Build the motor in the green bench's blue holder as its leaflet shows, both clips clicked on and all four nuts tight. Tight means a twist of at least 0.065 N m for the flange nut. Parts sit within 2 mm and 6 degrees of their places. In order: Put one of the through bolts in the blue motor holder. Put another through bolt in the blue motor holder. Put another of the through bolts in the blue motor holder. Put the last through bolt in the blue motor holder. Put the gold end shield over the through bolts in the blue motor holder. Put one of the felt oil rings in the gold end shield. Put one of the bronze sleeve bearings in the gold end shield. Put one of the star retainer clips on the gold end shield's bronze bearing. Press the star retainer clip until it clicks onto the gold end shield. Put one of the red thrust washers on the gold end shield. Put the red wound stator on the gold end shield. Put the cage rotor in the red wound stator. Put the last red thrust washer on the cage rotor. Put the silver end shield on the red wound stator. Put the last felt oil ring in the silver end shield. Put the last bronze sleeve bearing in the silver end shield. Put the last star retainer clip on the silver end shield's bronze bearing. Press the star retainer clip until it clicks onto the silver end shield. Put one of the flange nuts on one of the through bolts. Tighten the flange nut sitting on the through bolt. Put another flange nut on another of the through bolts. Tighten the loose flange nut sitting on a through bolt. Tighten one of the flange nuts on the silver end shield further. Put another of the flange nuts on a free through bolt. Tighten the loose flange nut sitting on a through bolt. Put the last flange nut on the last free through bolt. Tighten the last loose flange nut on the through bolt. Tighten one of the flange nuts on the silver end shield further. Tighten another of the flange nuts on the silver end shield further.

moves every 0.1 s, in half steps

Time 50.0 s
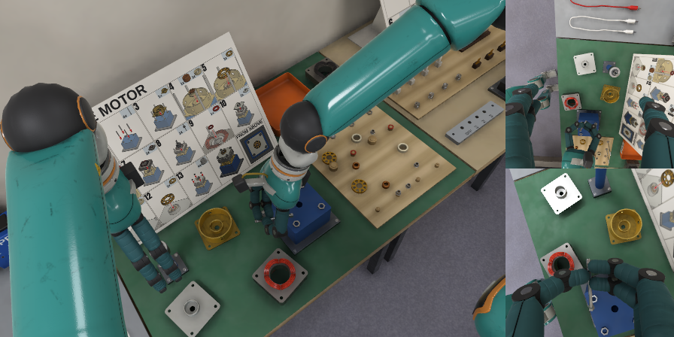C556 R493662330463592485468503595000t500491630i512506631m488506631e578574358 L453619305500600500442500581126t500575645i512426647m488426647e480578238

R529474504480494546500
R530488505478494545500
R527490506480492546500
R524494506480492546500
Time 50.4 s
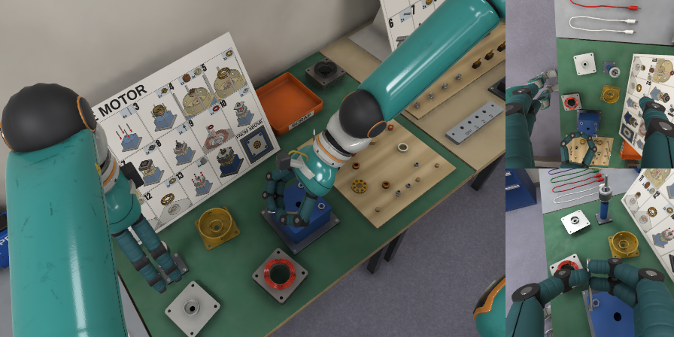C556 R498657332435570470462504593000t500491630i512506631m488506631e593572368 L453619305500600500442500581126t500575645i512426647m488426647e480578238

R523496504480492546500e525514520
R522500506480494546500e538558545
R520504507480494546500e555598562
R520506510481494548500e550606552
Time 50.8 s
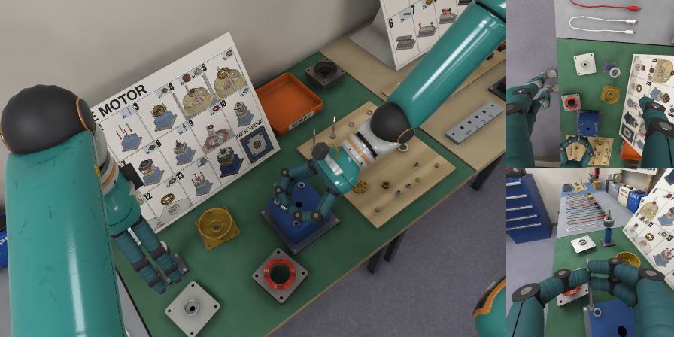C556 R502656332418539458456504590000t500491630i512506631m488506631e601583377 L453620305500600500442500581126t500575645i512426647m488426647e480578238

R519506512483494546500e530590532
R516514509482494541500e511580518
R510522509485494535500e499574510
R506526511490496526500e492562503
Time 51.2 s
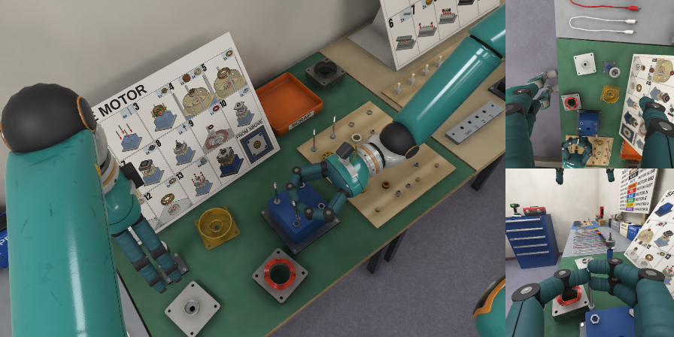C556 R505658335413507452452500588000t500491630i512506631m488506631e605600382 L453619305500600500442500581126t500575645i512426647m488426647e480578238

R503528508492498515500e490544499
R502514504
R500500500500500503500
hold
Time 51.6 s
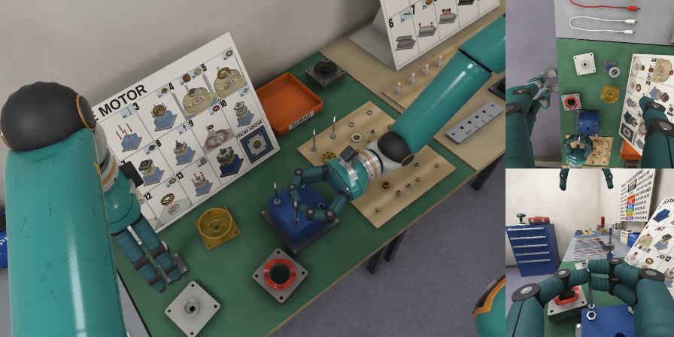C556 R506661336413500451451500587000t500491630i512506631m488506631e604606382 L453619305500600500442500581126t500575645i512426647m488426647e480578238

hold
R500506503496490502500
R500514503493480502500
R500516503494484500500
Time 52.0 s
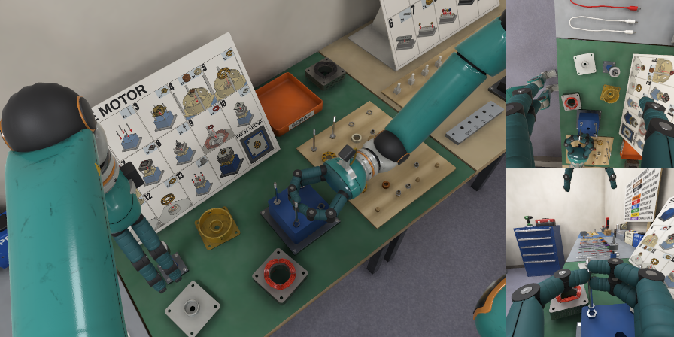C556 R506663336416498445445501584000t500491630i512506631m488507631e602608381 L453619305500600500442500581126t500575645i512426647m488426647e480578238

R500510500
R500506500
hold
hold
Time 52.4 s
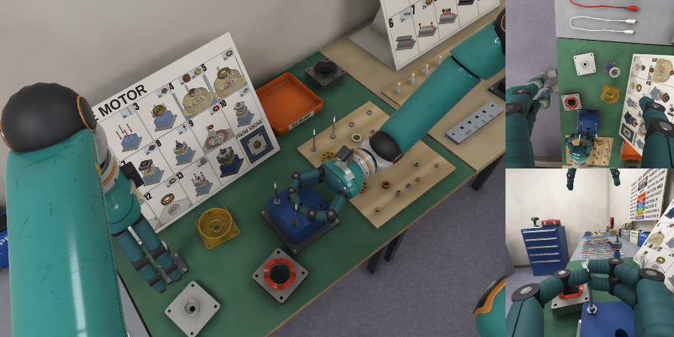C556 R506664337418497443443502582000t500491630i512506631m488507631e601609380 L453619305500600500442500581126t500575645i512426647m488426647e480578238

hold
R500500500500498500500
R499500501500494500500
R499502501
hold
